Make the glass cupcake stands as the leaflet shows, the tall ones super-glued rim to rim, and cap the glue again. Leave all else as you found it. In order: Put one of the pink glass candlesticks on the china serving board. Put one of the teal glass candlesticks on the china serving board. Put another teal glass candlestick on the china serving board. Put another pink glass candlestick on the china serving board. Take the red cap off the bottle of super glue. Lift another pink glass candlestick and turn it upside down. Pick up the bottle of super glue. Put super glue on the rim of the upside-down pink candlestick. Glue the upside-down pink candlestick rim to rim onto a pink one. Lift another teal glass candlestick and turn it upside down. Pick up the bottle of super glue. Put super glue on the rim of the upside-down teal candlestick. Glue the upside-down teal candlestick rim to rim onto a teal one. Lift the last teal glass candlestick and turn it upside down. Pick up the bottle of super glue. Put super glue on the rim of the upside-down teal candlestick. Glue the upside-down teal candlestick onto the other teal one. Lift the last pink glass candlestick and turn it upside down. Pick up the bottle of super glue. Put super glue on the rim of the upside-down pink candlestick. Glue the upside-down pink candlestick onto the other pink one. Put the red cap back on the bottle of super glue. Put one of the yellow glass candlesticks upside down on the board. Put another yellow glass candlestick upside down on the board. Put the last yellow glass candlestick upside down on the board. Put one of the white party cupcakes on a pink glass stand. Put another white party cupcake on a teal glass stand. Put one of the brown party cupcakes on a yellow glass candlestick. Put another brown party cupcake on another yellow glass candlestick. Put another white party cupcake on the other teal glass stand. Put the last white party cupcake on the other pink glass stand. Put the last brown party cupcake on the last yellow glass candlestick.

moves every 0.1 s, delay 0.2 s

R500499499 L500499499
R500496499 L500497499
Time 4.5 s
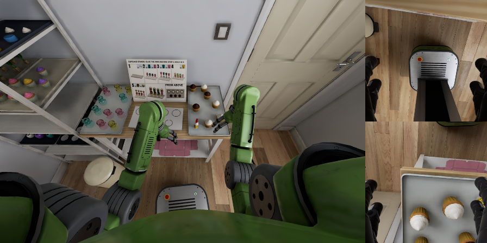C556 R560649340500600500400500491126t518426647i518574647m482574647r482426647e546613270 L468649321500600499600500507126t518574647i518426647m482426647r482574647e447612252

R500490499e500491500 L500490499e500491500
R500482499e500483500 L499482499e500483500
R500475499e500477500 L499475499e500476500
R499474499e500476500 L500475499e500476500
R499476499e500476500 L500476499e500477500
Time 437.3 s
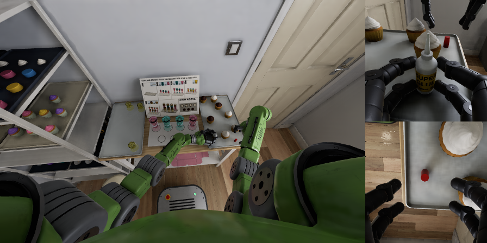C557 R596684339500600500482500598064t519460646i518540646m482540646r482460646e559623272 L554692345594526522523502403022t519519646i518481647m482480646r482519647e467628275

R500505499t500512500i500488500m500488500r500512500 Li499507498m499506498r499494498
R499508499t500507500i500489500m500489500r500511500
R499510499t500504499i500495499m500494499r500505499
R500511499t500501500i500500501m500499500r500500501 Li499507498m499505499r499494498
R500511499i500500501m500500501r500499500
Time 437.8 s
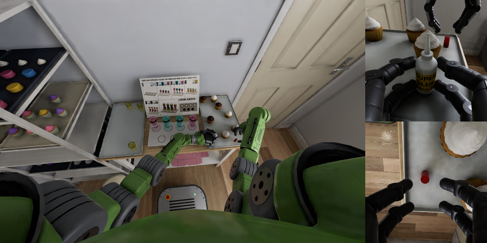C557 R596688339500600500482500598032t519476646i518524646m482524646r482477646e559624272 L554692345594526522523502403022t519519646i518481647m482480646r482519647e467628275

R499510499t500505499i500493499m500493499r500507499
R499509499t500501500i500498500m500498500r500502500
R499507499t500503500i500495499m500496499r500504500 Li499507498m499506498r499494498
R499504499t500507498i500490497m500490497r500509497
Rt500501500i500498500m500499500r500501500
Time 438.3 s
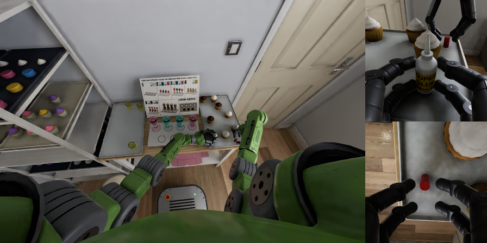C557 R596693339500600500482500598027t519478646i518521646m482521646r482479646e559626272 L554692345594526522523502403022t519519646i518481647m482480647r482519647e467628275

Rt500498501i500503501m500503501r500498501
R500499499
hold
hold
Rt500505500i500496500m500496500r500505500
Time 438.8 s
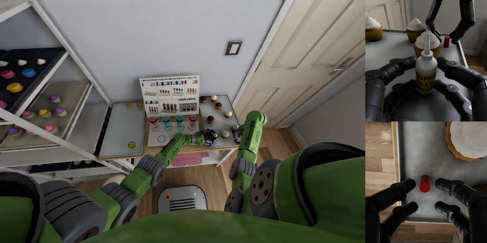C557 R596694339500600500482500598027t519478647i518521646m482521646r482479646e559626272 L554692345594526522523502403022t519519646i518481647m482480646r482519647e467628275

Rr500505500
Rt500505500i500495500m500495500r500505500
Rt500505500i500495500m500496500r500505500
Rt500505500i500495500m500496500r500505500
Rt500505500i500495500m500495500r500505500
Rt500505500i500495500m500495500r500505500
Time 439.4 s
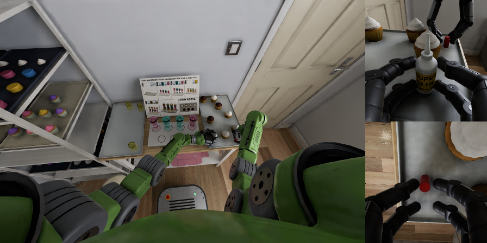C557 R596694339500600500482500598014t519485647i518516646m482516646r482485647e559626272 L554692345594526522523502403022t519519646i518481647m482480646r482519647e467628275

Rt500500499i500500499m500495500r500505500
Rt500500499i500500499m500495500r500505500
Rm500495500r500505500
Rm500495500r500504500
Rt500503499i500497499m500497498r500504498
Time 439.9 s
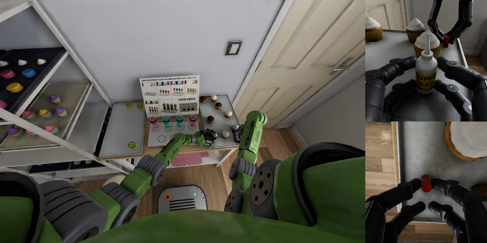C557 R596694339500600500482500598012t519487647i518515646m482509647r482492647e559626272 L554692345594526522523502403022t519519646i518481647m482480646r482519647e467628275

Rt500509496i500487495m500488494r500512493
Rt500515493i500479490m500480488r500521488
Rt500516492i500476488m500478487r500523486
Ri500477489m500478488r500522488
Ri500478490
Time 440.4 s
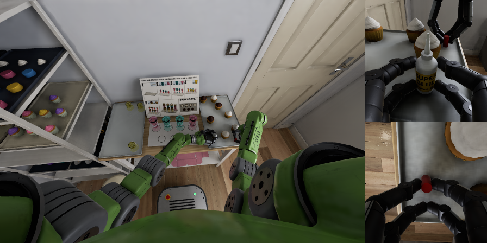C557 R596694339500600500482500598007t519489646i518512645m482506645r482496645e559626272 L554692345594526522523502403022t519519646i518481647m482480646r482519647e467628275

hold
hold
R499496499
R499493499
R499487499
R499482499
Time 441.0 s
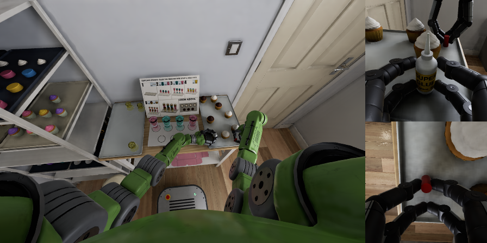C557 R596693339500600500482500598007t519489646i518512645m482506645r482496645e559626272 L554692345594526522523502403022t519519646i518481647m482480646r482519647e467628275

R500477499
R499474500
R499473500
R497473499
R493474498
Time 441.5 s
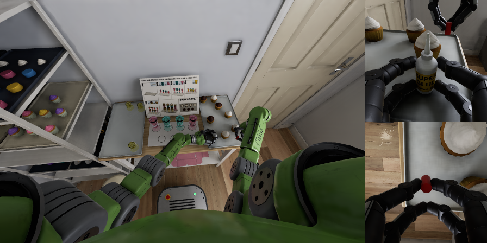C557 R596683339500600500482500598007t519489646i518512645m482506645r482496645e559622272 L554692345594526522523502403022t519519646i518481647m482480646r482519647e467628275

R488475498
R481478499
R475482500
R472487501
R470491502
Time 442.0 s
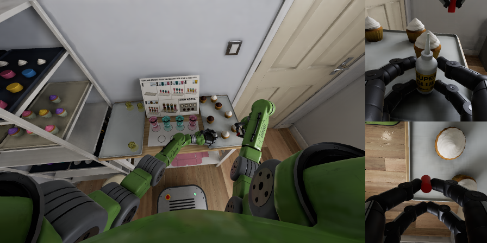C557 R590670339500600500482500598007t519489646i518512645m482506645r482496645e557617270 L554692345594526522523502403022t519519646i518481647m482480646r482519647e467628275

R468494504500500501500
R467497504
R467499505
R466500505
R468501505
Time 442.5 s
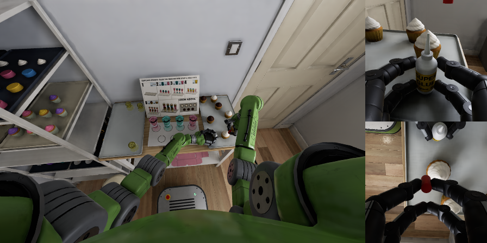C557 R574667341500600500482500598007t519489646i518512645m482506645r482496645e552616268 L555692345594526522523502403022t519519646i518481647m482480646r482519647e467628276

R473501504
R480503502
R486504501
R492505499
R497505499
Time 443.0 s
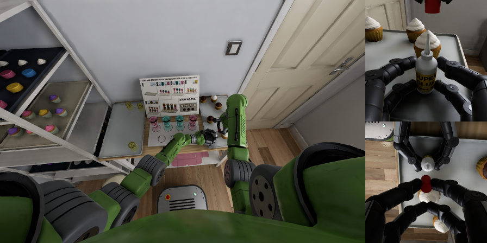C557 R560668343500600500482500598007t519489646i518512645m482506645r482496645e550615268 L555692345594526522523501403022t519519646i518481647m482480646r482519647e467628275

R499504499
R500502499
hold
hold
R499499499
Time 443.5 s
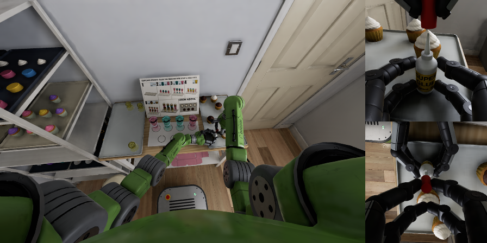C557 R559670343500600500482500598007t519489646i518512645m482506645r482496645e549616268 L555692345594526522523502403022t519519646i518481647m482480646r482519647e467628275

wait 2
R499500499
R498500499
R498501499
R498503499
R499504499
R499504499
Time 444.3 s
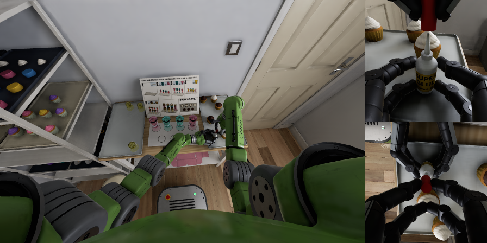C557 R559671343500600500482500598007t519489646i518512645m482506645r482496645e549617268 L555692345594526522523502403022t519519646i518481647m482480646r482519647e467628275

R499504499
R499504499
R499503499
R499503499
R499503499
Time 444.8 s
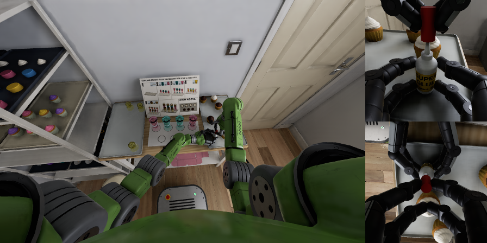C557 R559674343499600500482500598007t519489646i518512645m482506645r482496645e549617268 L555692345594526522523502403022t519519646i518481647m482480646r482519647e467628275

R499504499
R500503499
R500502499
R499501499
R499501499
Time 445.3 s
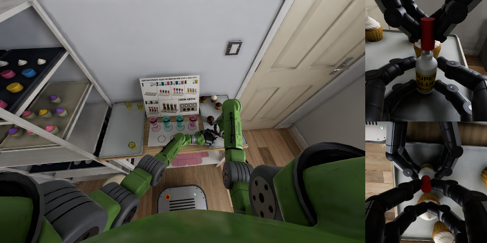C557 R559676343499600500482500598007t519489646i518512645m482506645r482496645e549618268 L555692345594526522523502403022t519519646i518481647m482480646r482519647e467628275

R500501499
R500501499
R499502499
R499502499
R499501499
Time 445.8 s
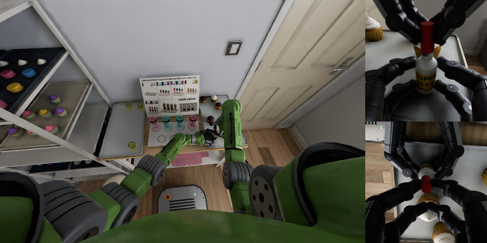C557 R559677343499600500482500598007t519489646i518512645m482506645r482496645e549619268 L555692345594526522523502403022t519519646i518481647m482480646r482519647e467628275

R499501499
R499502499
R499503499
hold
R499503499
